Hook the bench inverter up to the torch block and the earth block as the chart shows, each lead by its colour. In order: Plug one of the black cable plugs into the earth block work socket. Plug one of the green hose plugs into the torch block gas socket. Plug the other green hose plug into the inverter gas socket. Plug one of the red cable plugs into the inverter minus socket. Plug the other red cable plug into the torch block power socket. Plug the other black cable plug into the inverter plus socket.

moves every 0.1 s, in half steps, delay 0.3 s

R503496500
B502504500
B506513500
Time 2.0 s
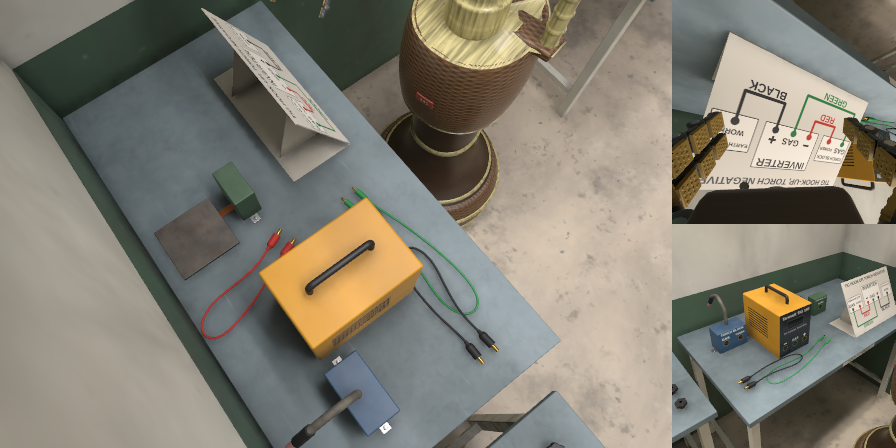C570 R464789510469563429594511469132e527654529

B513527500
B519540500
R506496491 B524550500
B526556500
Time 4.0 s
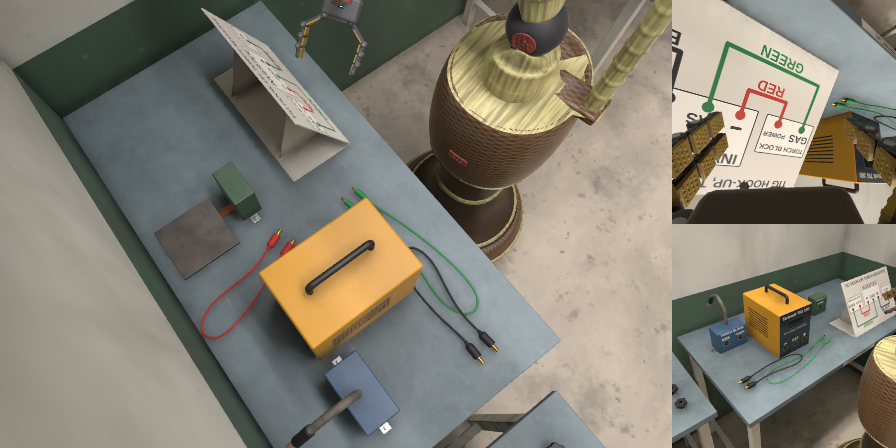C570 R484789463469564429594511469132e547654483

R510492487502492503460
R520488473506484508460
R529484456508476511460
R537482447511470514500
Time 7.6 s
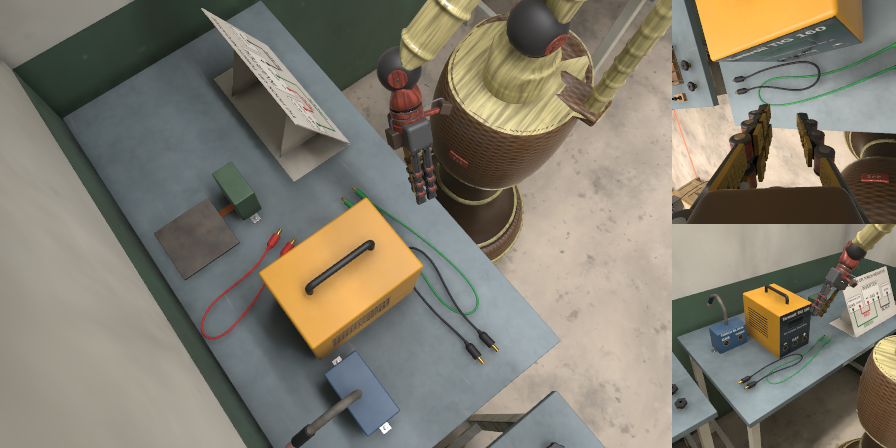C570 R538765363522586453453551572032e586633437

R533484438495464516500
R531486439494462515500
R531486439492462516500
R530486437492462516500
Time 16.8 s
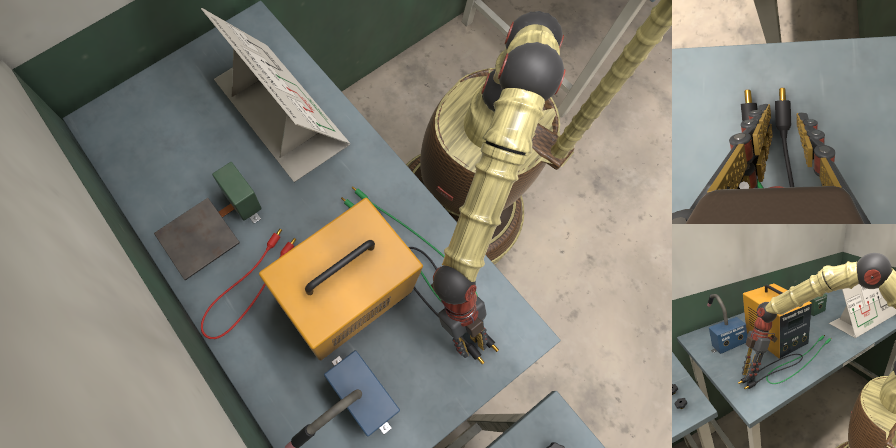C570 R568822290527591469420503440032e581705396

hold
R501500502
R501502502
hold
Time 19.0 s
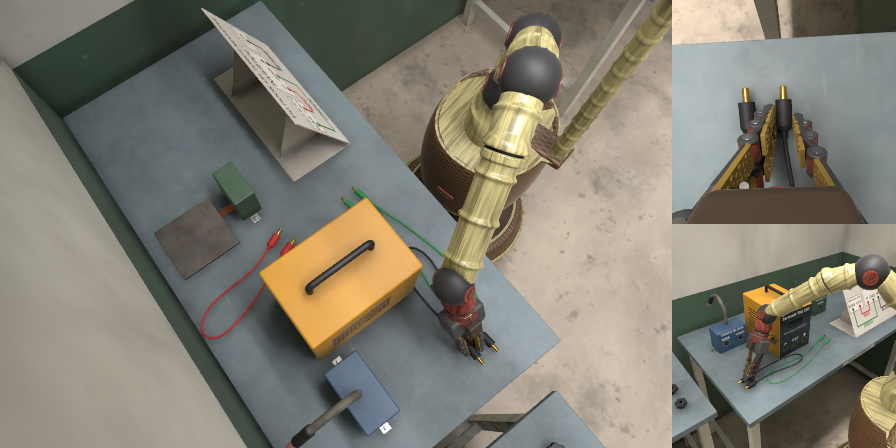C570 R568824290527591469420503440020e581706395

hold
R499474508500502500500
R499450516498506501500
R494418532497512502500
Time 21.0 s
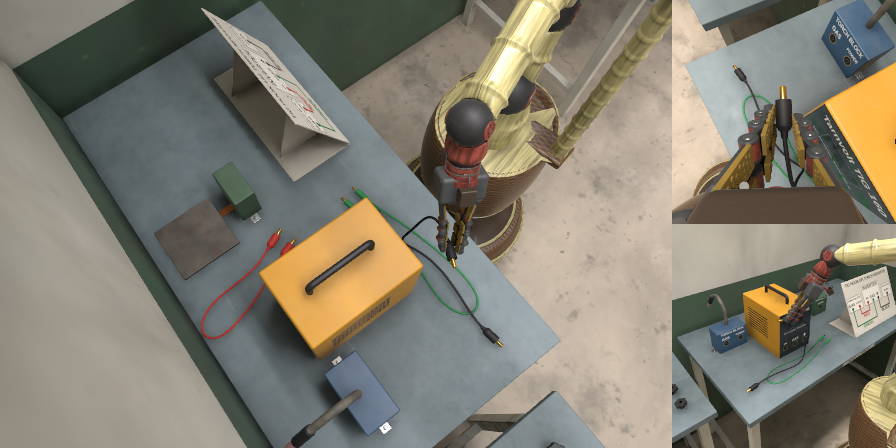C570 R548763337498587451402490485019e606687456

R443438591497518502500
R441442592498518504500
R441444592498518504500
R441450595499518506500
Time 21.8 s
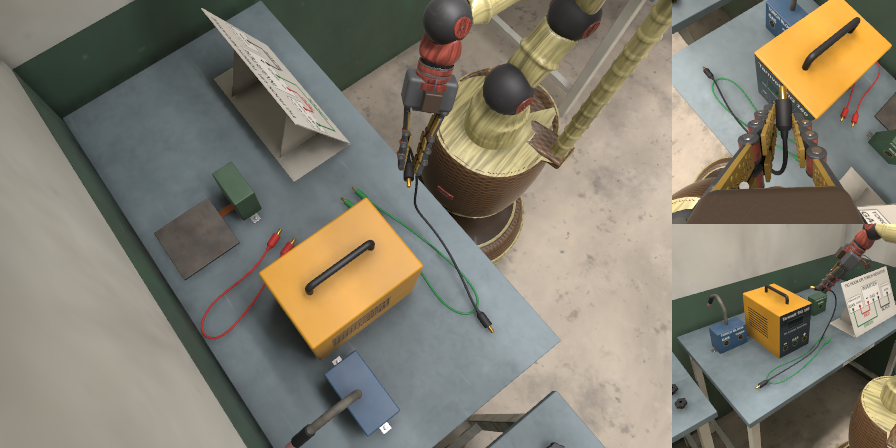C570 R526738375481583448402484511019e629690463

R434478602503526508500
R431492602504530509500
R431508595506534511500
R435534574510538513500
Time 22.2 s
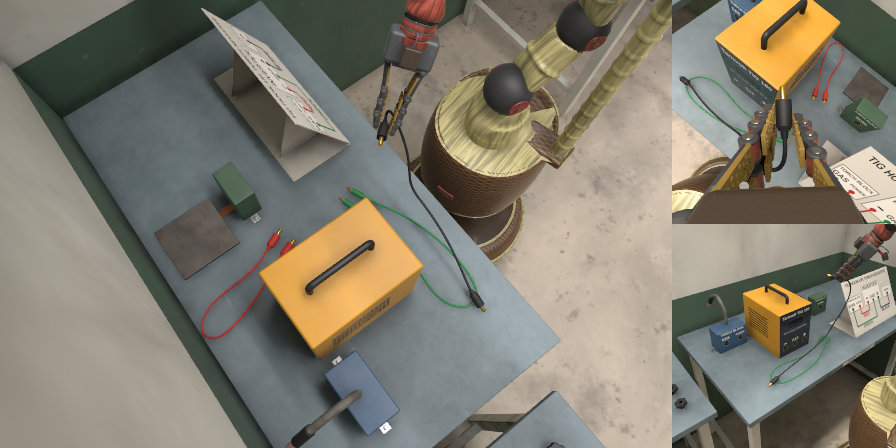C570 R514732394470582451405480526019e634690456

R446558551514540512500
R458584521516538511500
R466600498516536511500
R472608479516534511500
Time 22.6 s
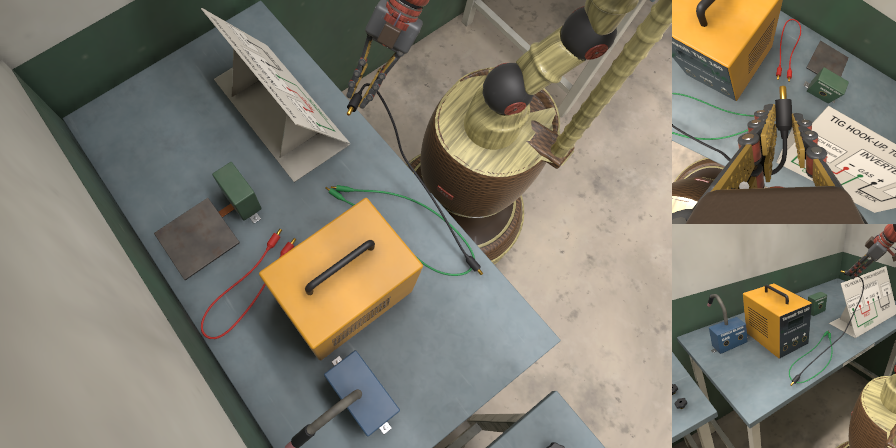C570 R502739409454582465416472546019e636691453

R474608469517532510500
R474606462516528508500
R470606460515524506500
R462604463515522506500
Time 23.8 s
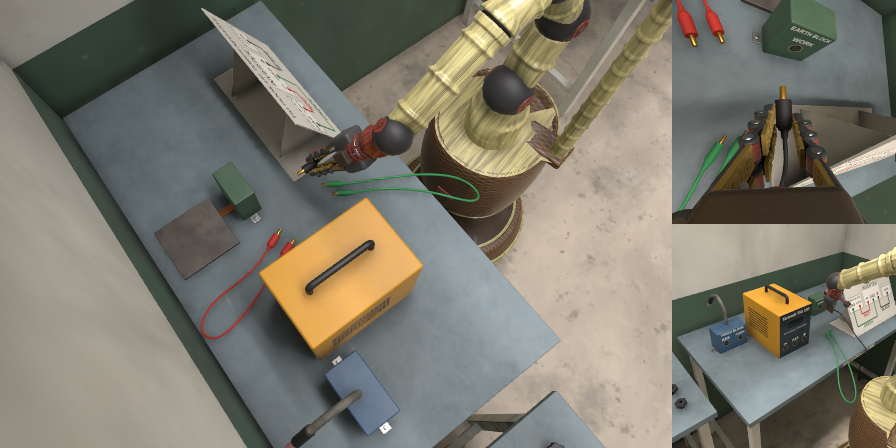C570 R475796397438576519452443567019e594693442

R415556527508496511500
R428538514506494508500
R447522503505496506500
R472506496
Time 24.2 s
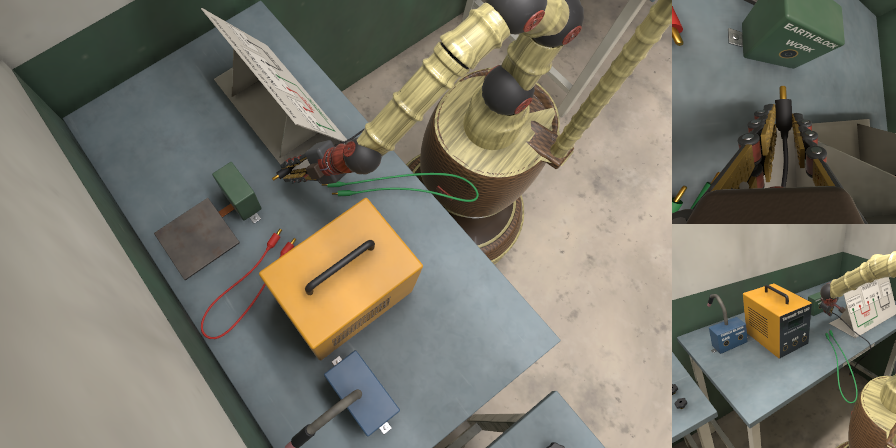C570 R455811401433570525456436562019e574702430

Re495514496
R500494500498498501500
hold
hold
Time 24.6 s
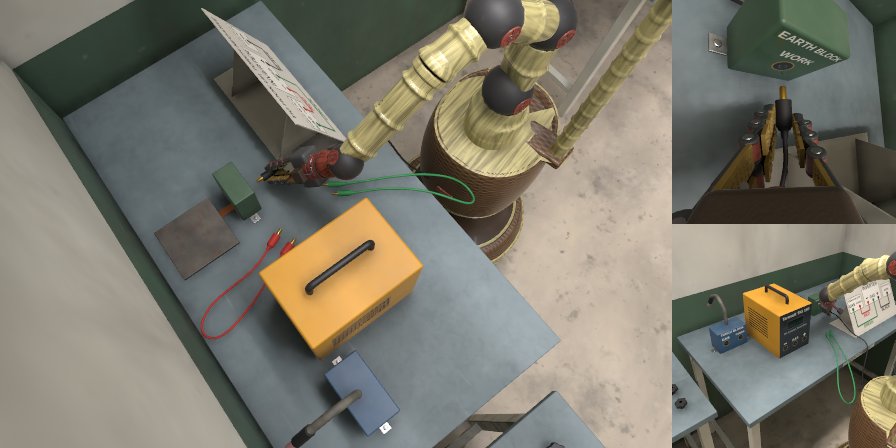C570 R448815401431568525456433560019e568705427

hold
hold
hold
R502496499
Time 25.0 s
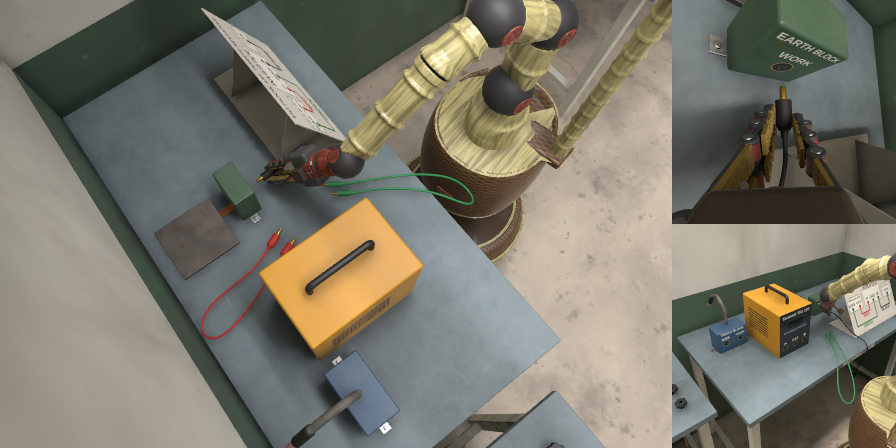C570 R448815401431568525456433560019e569705428

hold
hold
hold
hold
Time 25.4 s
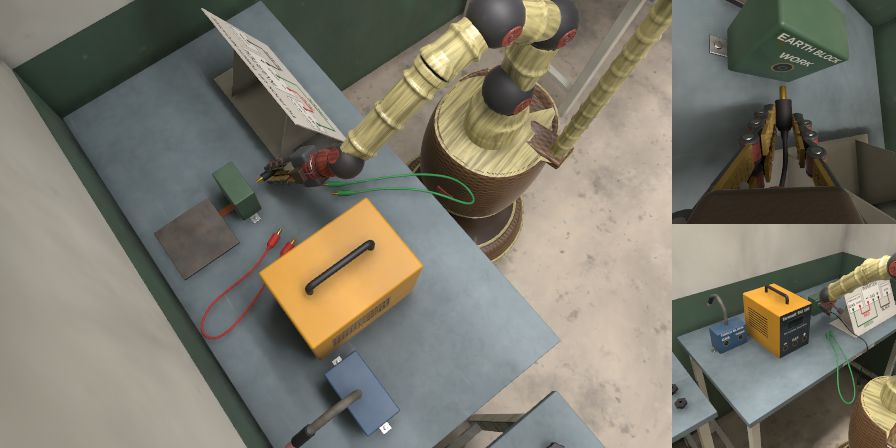C570 R448815401431568525456433560019e569705428

hold
hold
hold
hold
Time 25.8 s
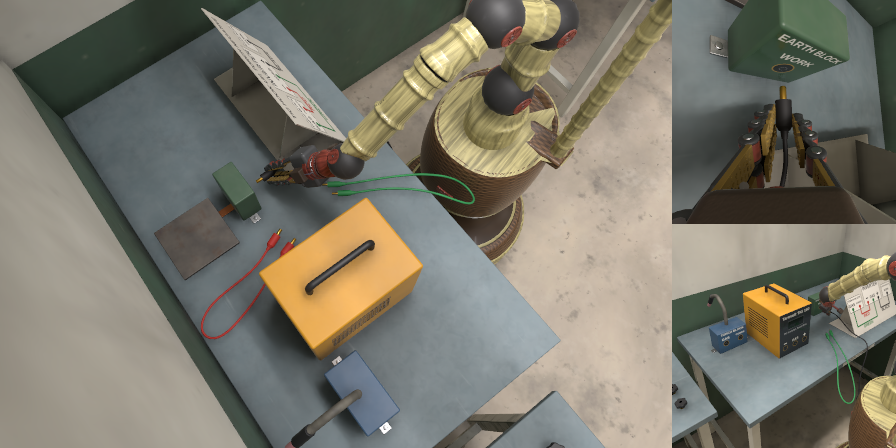C570 R448815401431568525456433560019e569705428

hold
hold
hold
hold
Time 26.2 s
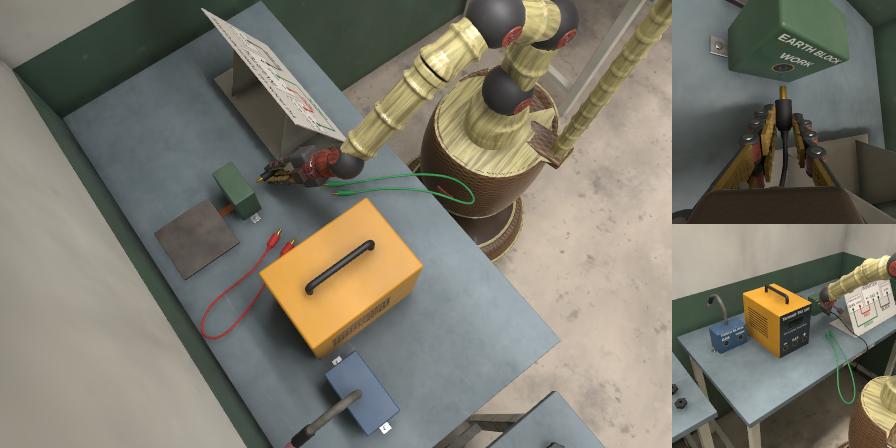C570 R448815401431568525456433560019e569705428

hold
hold
hold
hold
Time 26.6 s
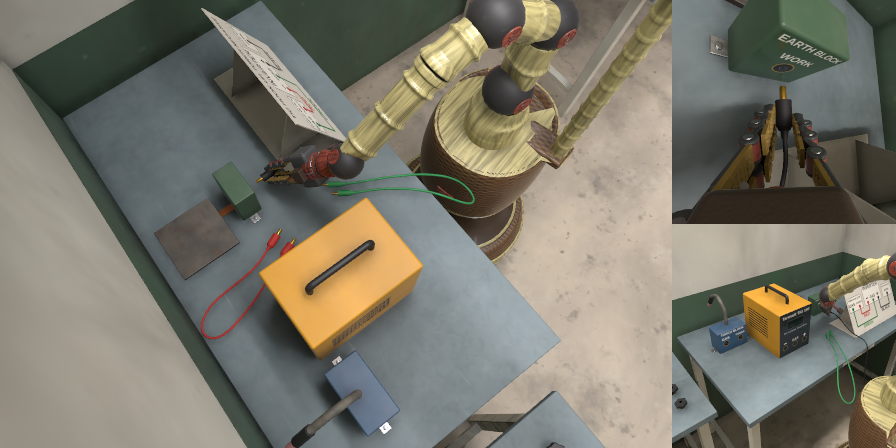C570 R448815401431568525456433560019e569705428

hold
hold
hold
hold
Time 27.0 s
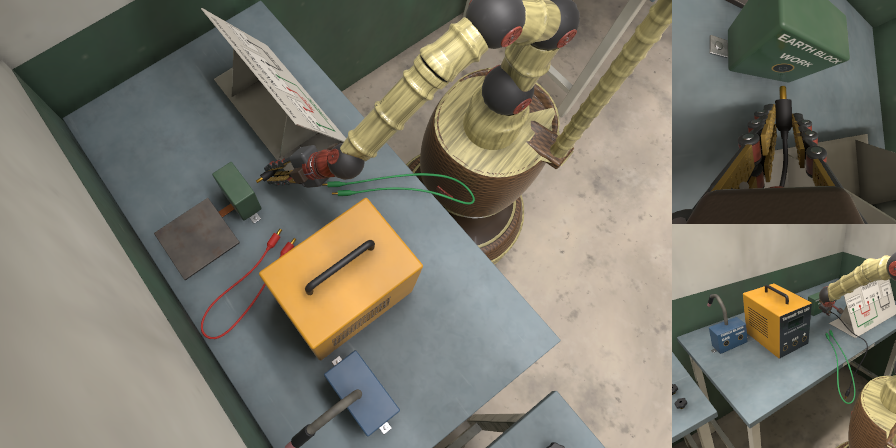C570 R448815401431568525456433560019e569705428

hold
hold
hold
hold
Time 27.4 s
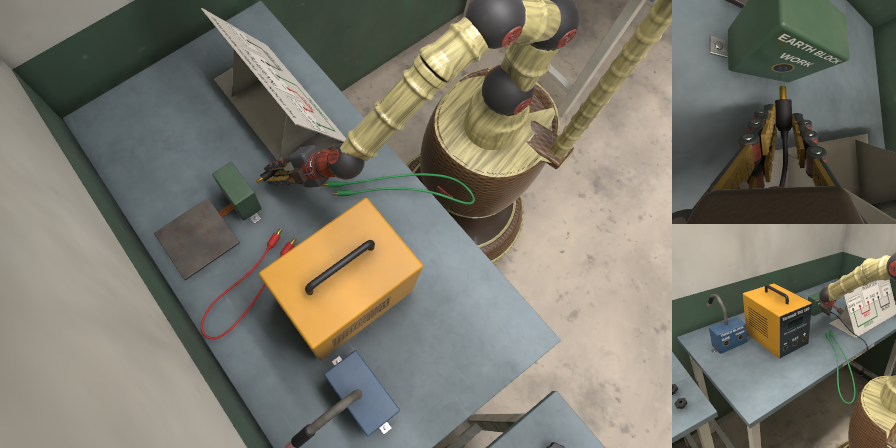C570 R448815401431568525456433560019e569705428

hold
hold
R500498500
R497500500
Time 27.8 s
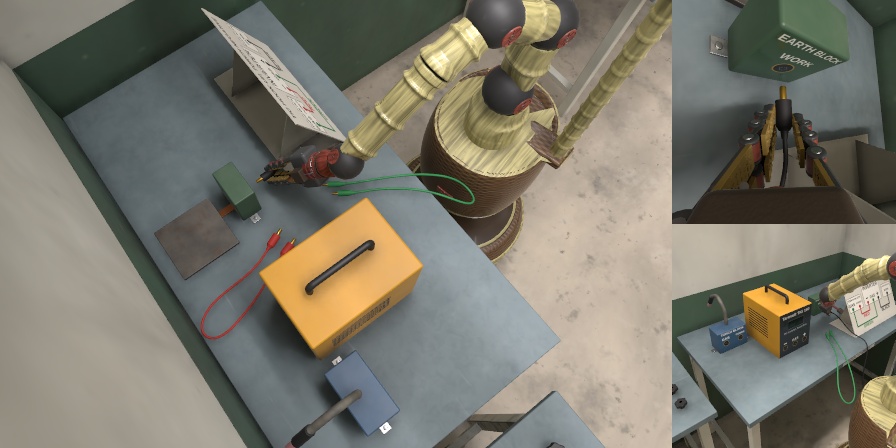C570 R448815401431568525456433560019e569705428

R493500498
R490498497
R490496497
R490498497
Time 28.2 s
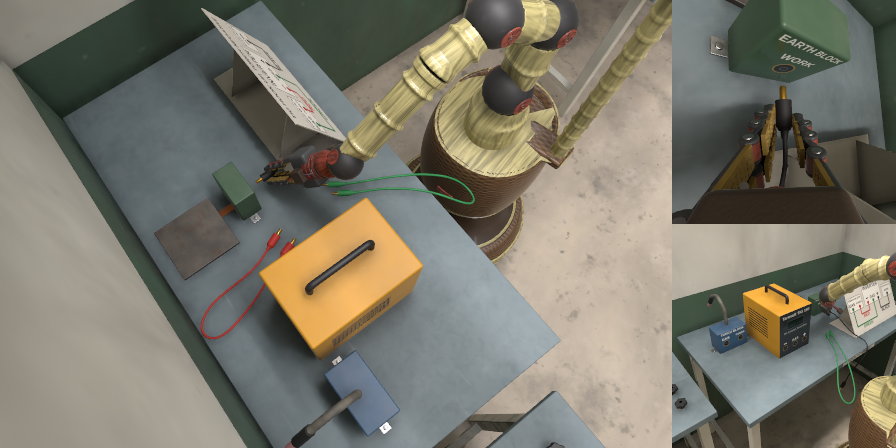C570 R448815401431568525456433560019e568706427

R492498496
R494498495
R494496495
R494496495
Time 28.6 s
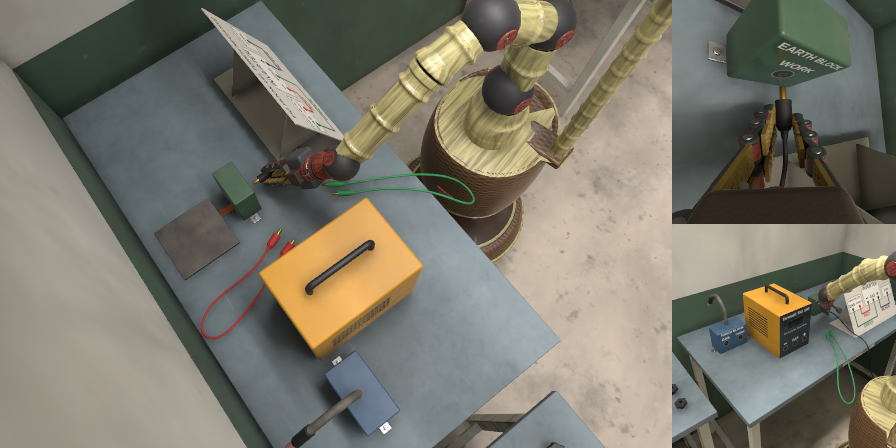C570 R446815400431568525456433560019e567706426

R491496494
R491496494
R491496494
R492496493
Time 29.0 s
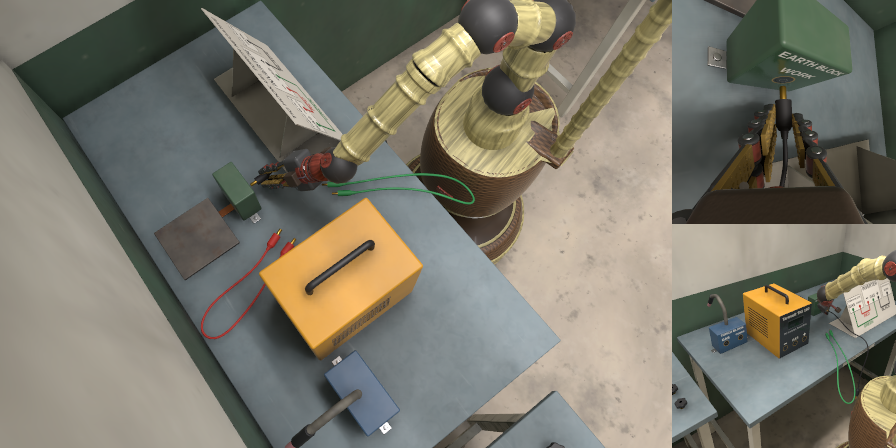C570 R444815399431568525456433560019e565707425

R492496493
R492496493
R492498493
R490498493
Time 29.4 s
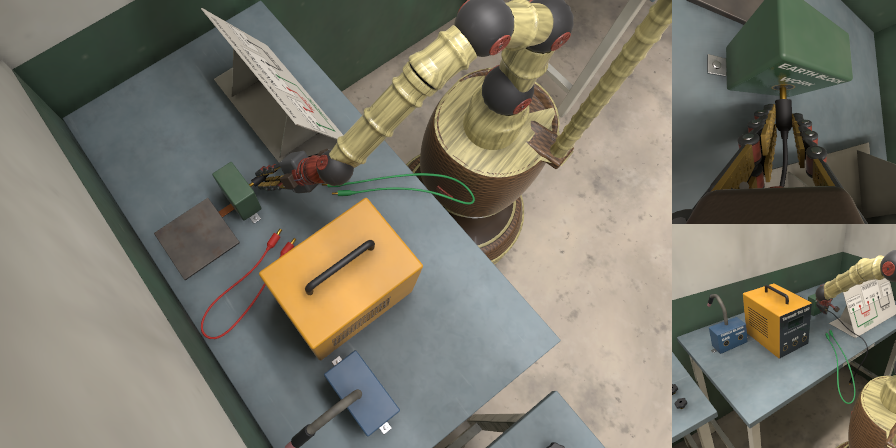C570 R442815397431568525456433560019e563707424

R488498491
R488500491
R490500493
R486500491
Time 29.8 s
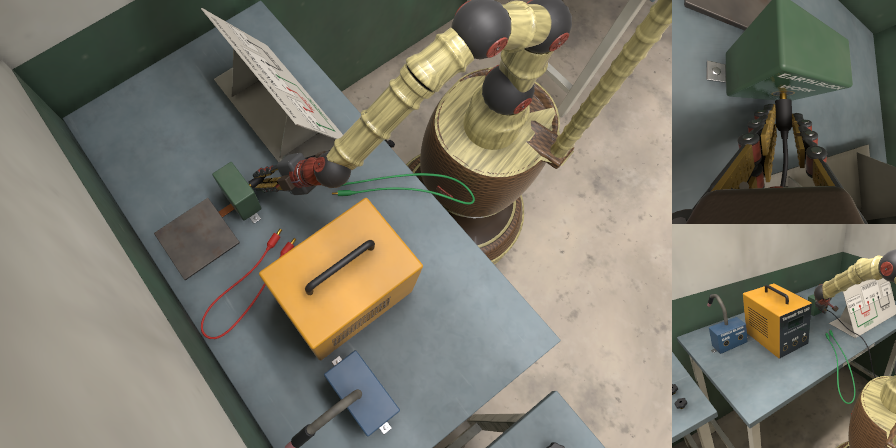C570 R440815396431568525456433560019e562708423

R484498489
R482498486
R484498489
hold
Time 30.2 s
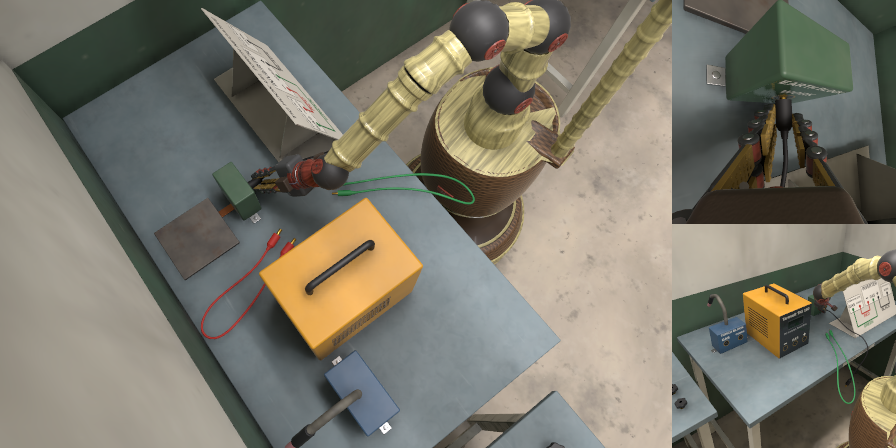C570 R439815395431568526456433560019e561709422

hold
hold
R495498496
R502498503
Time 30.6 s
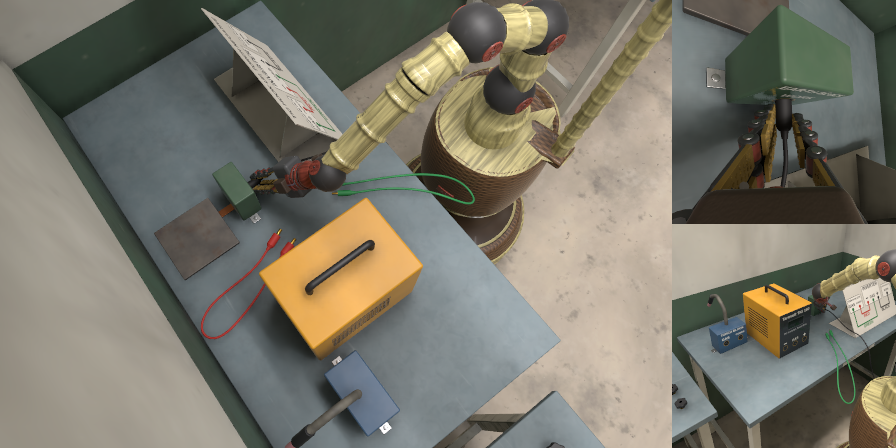C570 R439815395432568527456433560019e559709421

R505498504
hold
R504498502
R504498502500498500500
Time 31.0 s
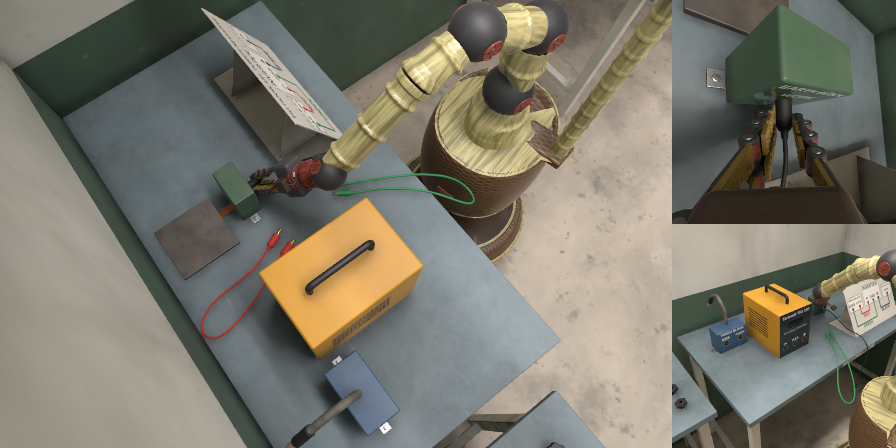C570 R439815395431568525456433560019e561709422

hold
hold
hold
hold
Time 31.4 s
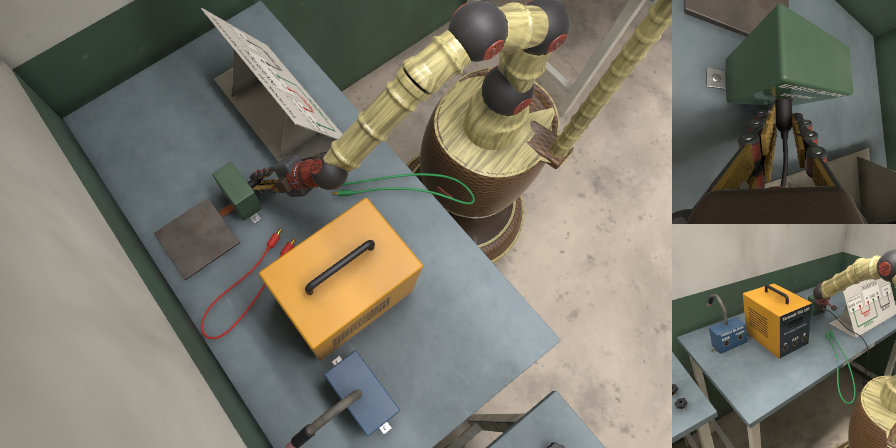C570 R439815395431568525456433560019e561709423

hold
hold
hold
hold
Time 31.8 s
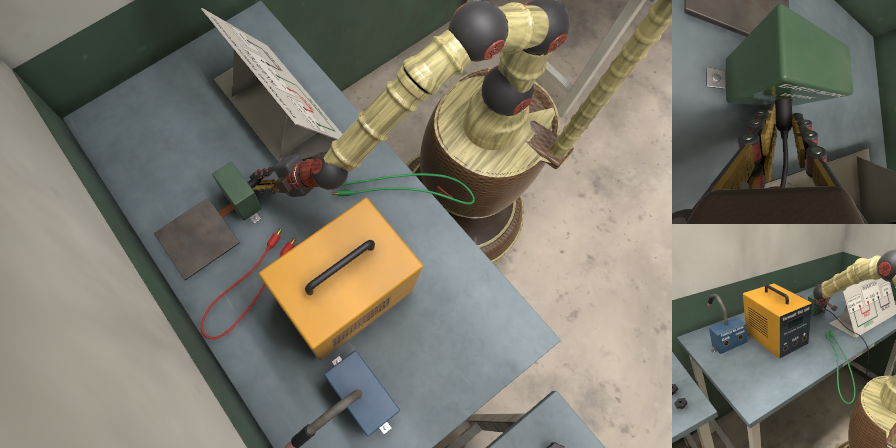C570 R439815395431568525456433560019e561708423

hold
hold
hold
hold
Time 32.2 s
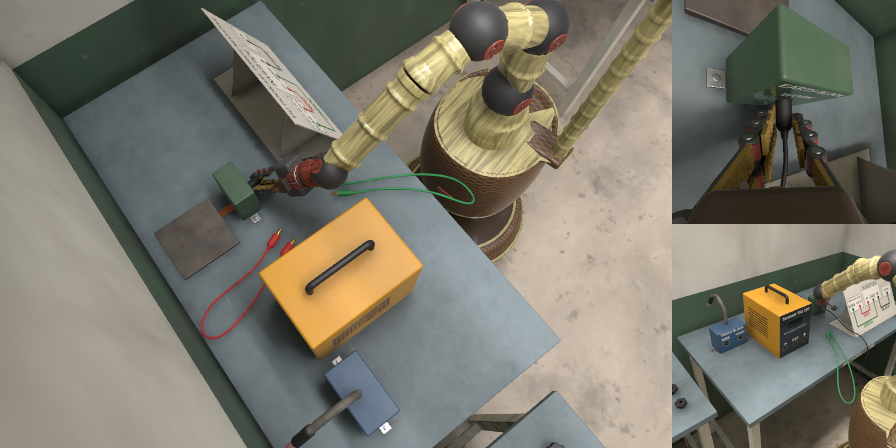C570 R439815395431568525456433560019e561708423

hold
hold
hold
hold
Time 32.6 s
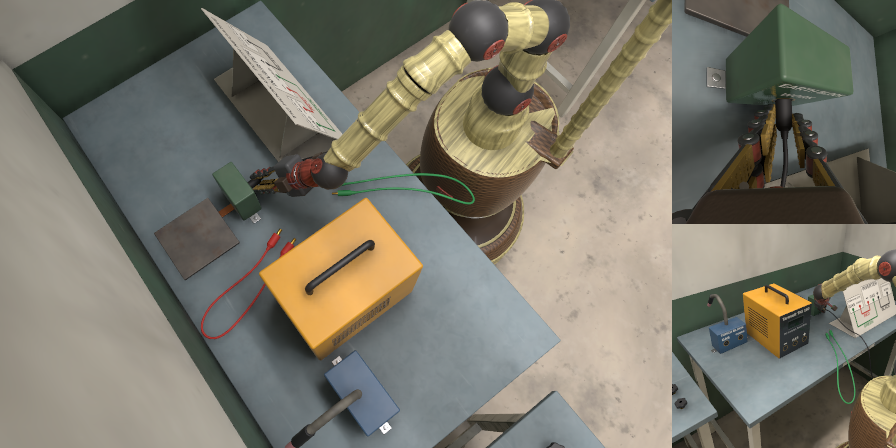C570 R439815395431568525456433560019e561708423

hold
hold
hold
hold
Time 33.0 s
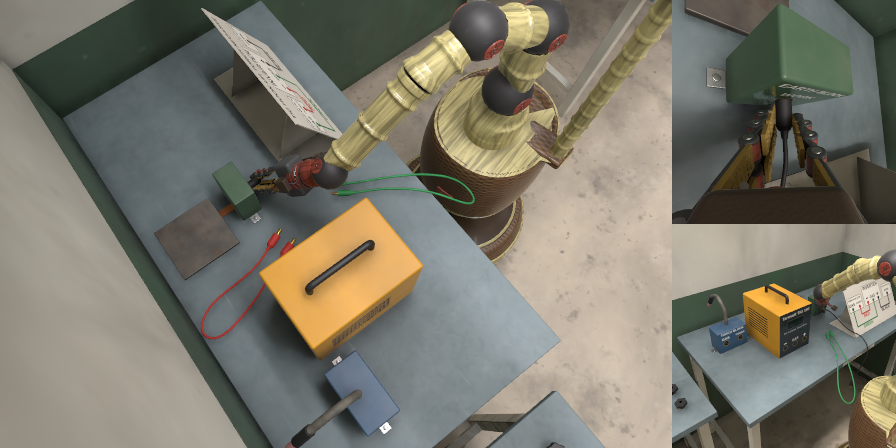C570 R439815395431568525456433560019e561708423

hold
hold
hold
hold
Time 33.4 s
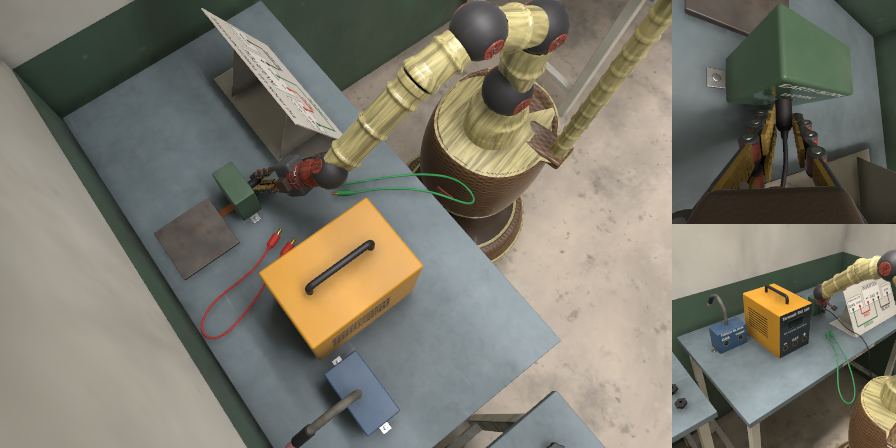C570 R439815395431568525456433560019e561708423

hold
hold
hold
hold
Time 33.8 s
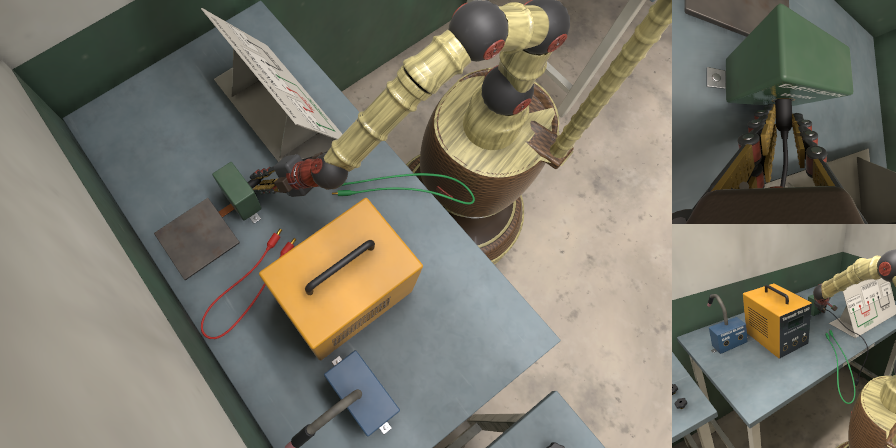C570 R439815395431568524456433560019e561708423

R503496500
hold
hold
hold
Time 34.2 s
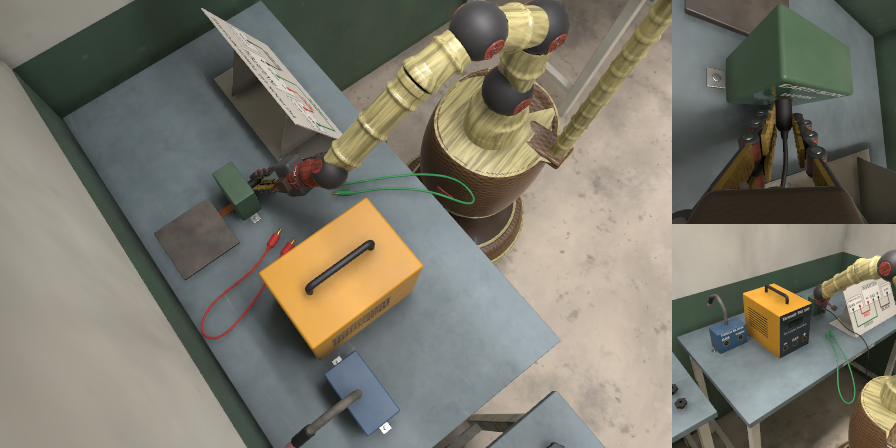C570 R439815395431568525456433560019e561708423

hold
hold
hold
hold
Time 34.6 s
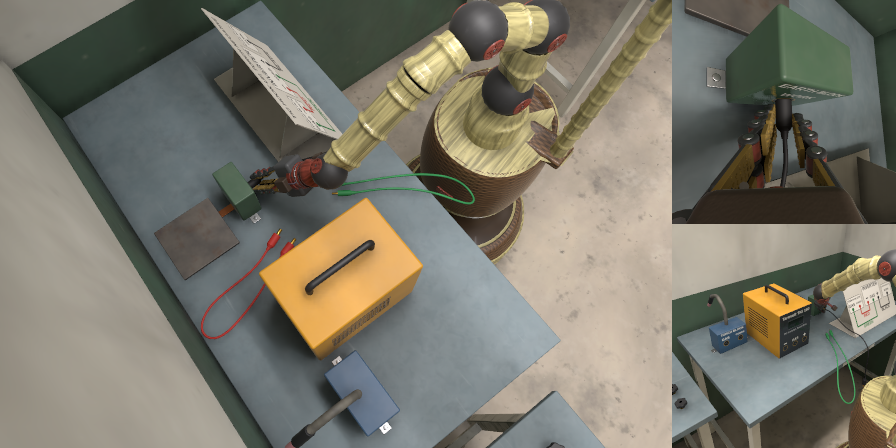C570 R439815395431568525456433560019e561708423

hold
R503496500500500500510
R503496500500500500509
hold
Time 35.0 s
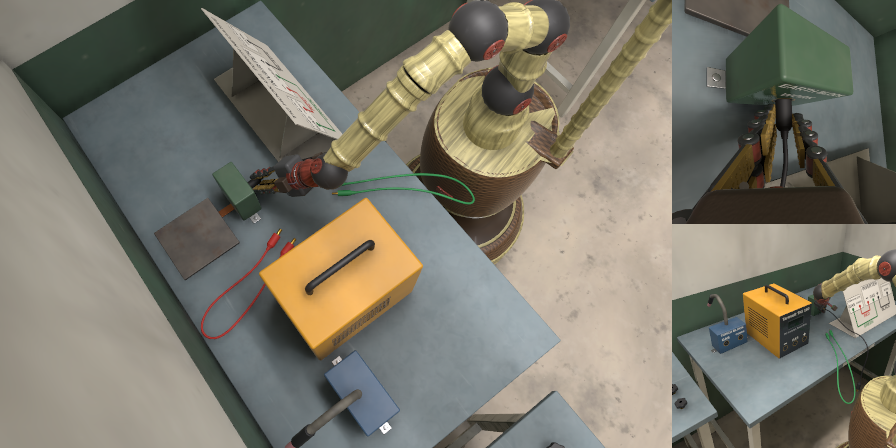C570 R439815395431568525456433560019e561708423

hold
hold
hold
R506492501
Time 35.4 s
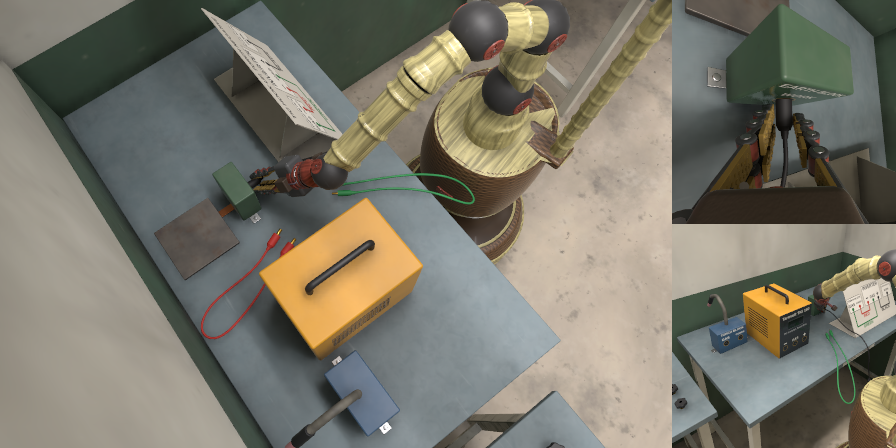C570 R439815395431568525456433560030e561708423

R520482497
R537466492496502498500
R550448490488508494500
R557438489480514487500
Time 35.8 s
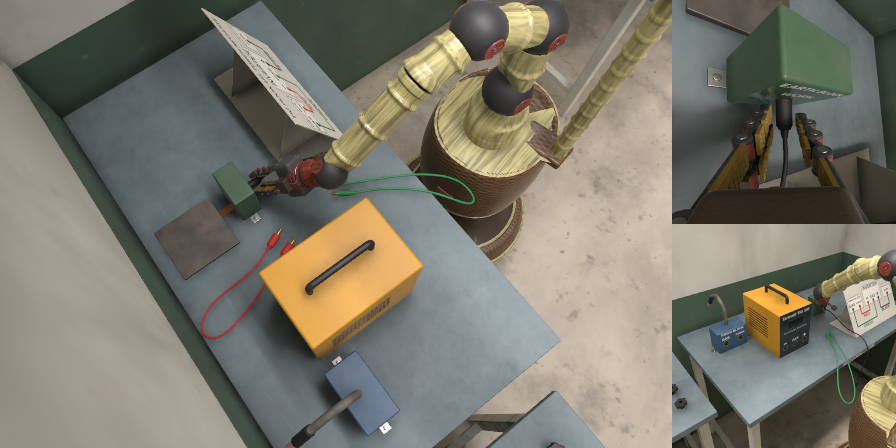C570 R439815395431568525456433560029e561708423

R562444493475518484500
R568456497472520483500
R573472500472520483500
R578482501470520483500
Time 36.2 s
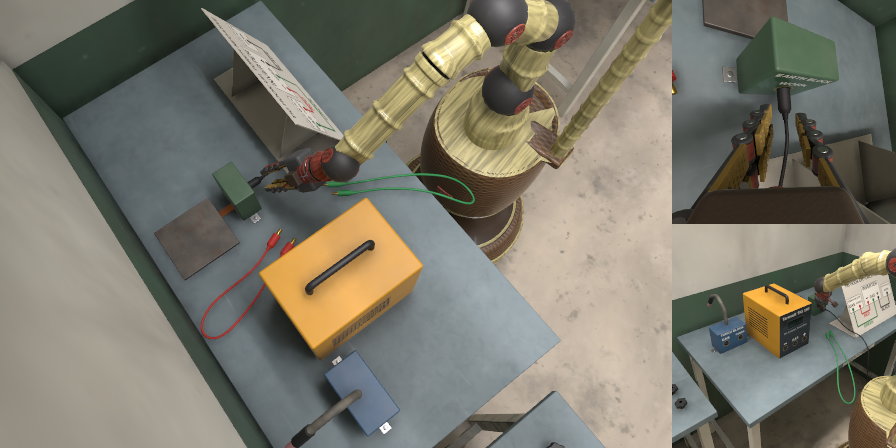C570 R449805393436573522457441568029e569702426

R581492501471522484500
R583496500469522486500
R583502500470522487500
R581506501469522488500
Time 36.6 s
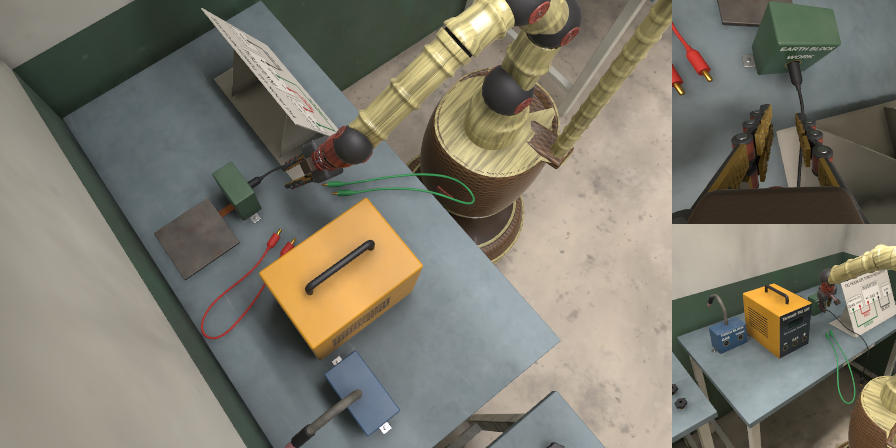C570 R466800392447584514464463586029e581695434

R582514503470522487500
R577522502469522488500
R571532501470522490500
R564544502470522490500
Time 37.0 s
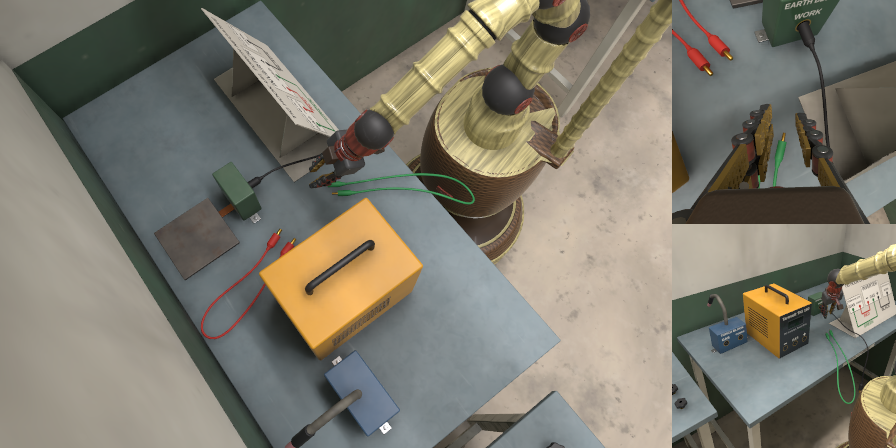C570 R480801392453588505474481595029e589693439

R556554501471522492500
R541554501475518494500
R527548502482512496500
R512534503489508498500
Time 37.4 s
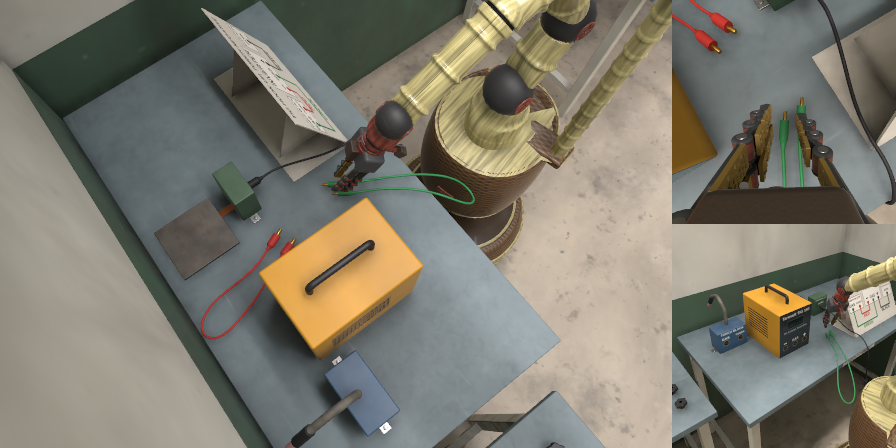C570 R494809392458591493488502599029e598693445

hold
R501502502499500498500
hold
hold
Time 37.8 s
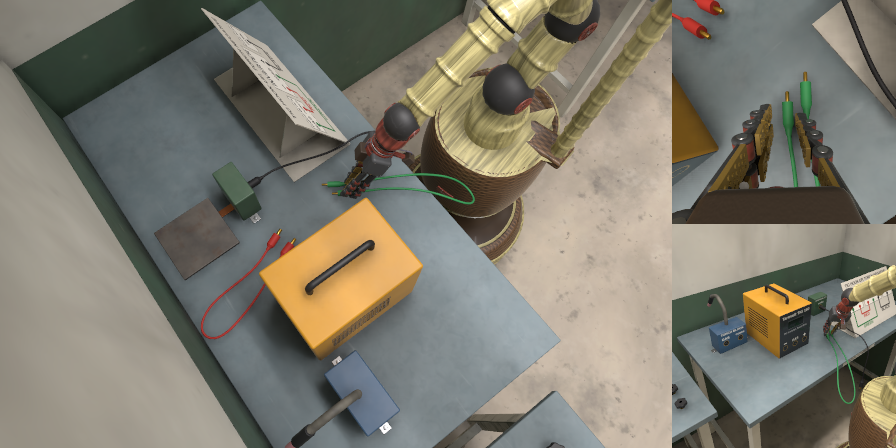C570 R498818392459590486497513599029e600695446

hold
hold
hold
hold
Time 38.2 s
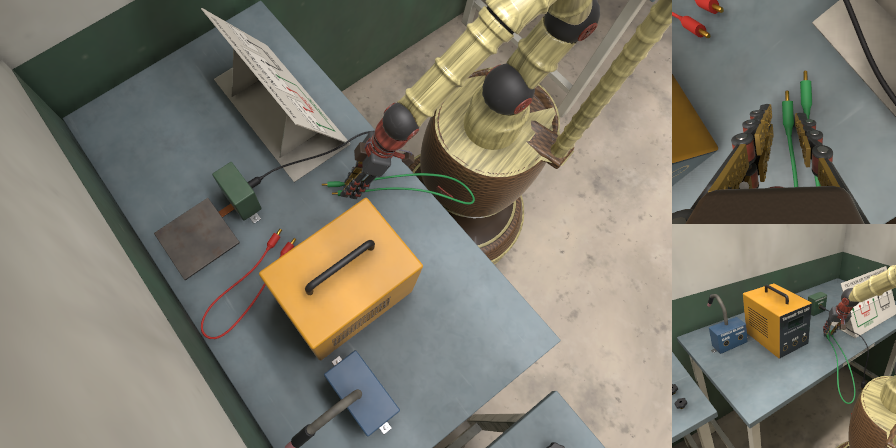C570 R499818392460590486496514599029e599695446

R497506500500500503500
R494516499498500504500
R496526501
R497526502
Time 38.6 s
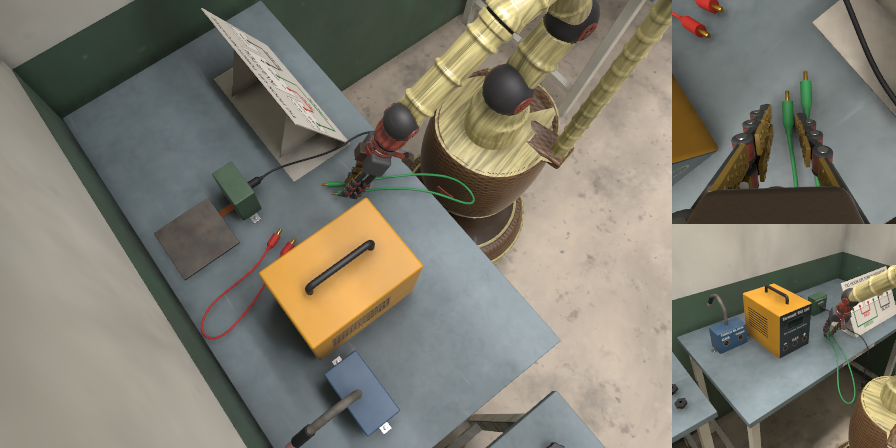C570 R498818392459590486496514599029e599695446

R500524503
R500514503
R502506503
R502502503500498500472
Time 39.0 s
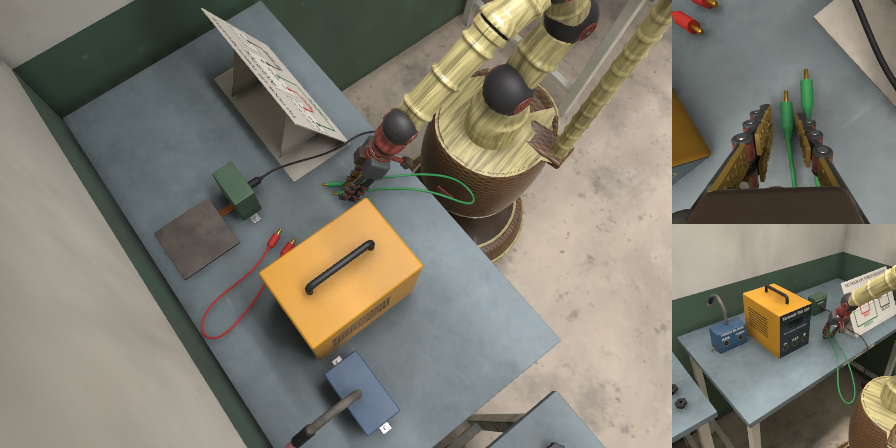C570 R497824391458590486496514599029e597696444

hold
R501502502500500500500
hold
hold
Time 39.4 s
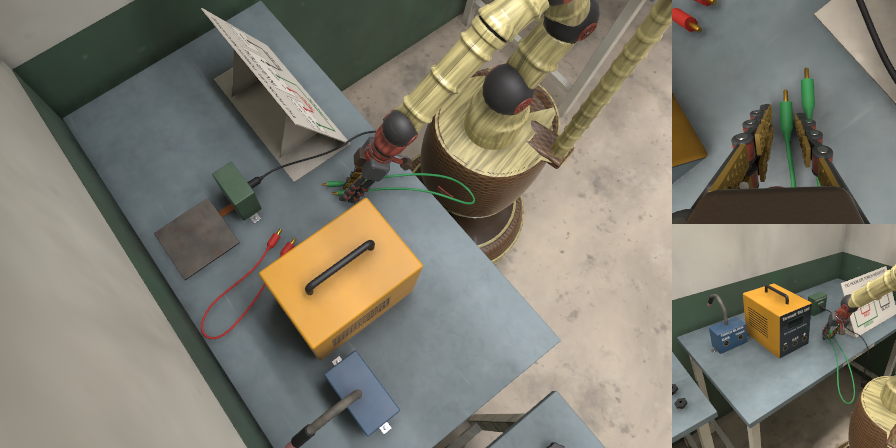C570 R497825391458589485495514599028e596696444

hold
hold
hold
hold
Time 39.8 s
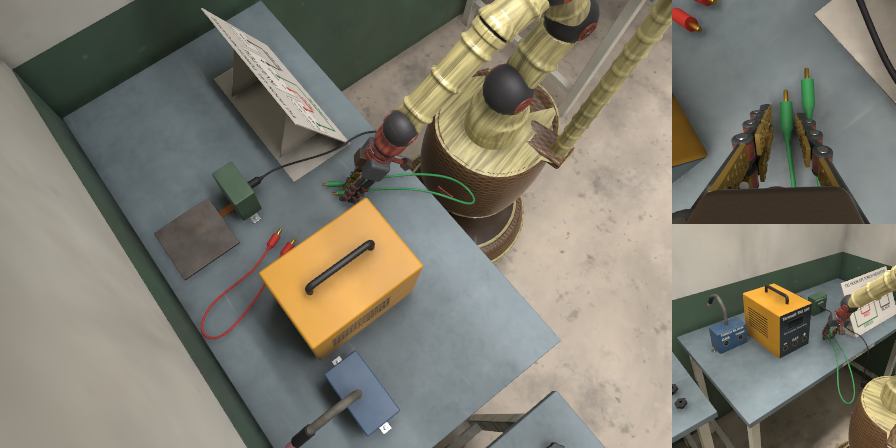C570 R497825391458589485496514599027e596697444

hold
hold
hold
hold
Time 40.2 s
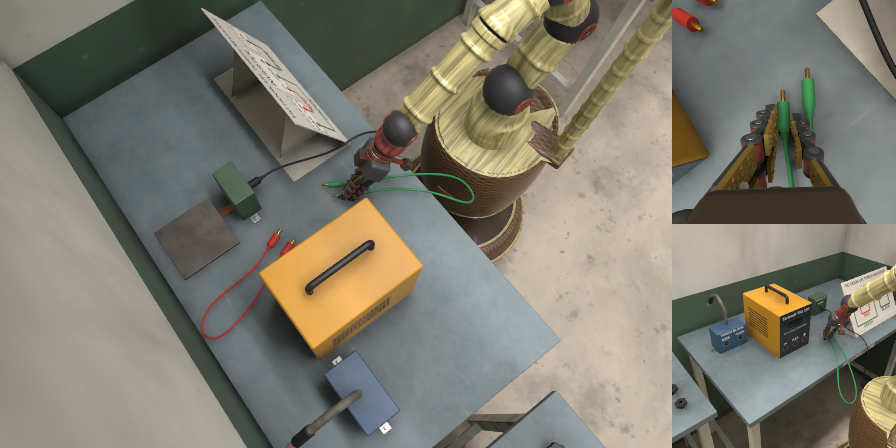C570 R497825391457589485495515599015e596696444

hold
R502484506
R504468505
R512456496500498500500
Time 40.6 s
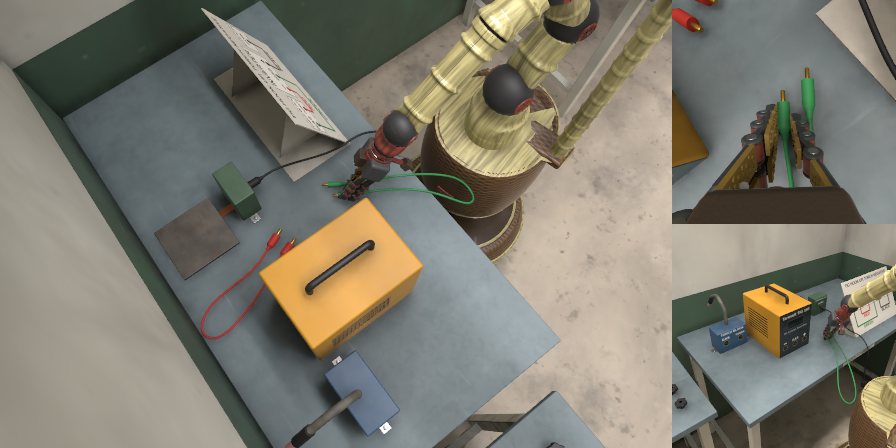C570 R497825391458589485496515599015e596696444

R525460486499494498500
R546466471497492500500
R563470457494490499500
R577478449494486499500
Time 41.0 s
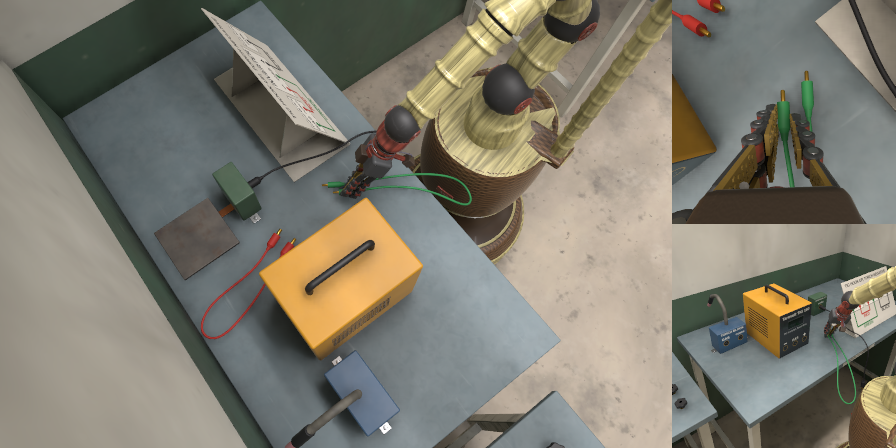C570 R499819391458589485495514599015e599695446

R582484443495484496500
R583488437495484496500
R582492436495484496500
R578496431495484496500
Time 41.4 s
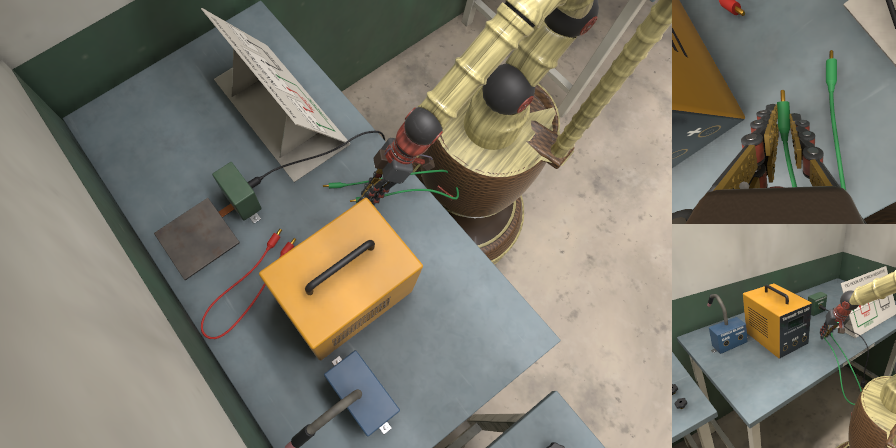C570 R511814382459589480487516598015e606695451

R575498426496484495500
R572500423498482494500
R569502423498482494500
R571502424498482497500
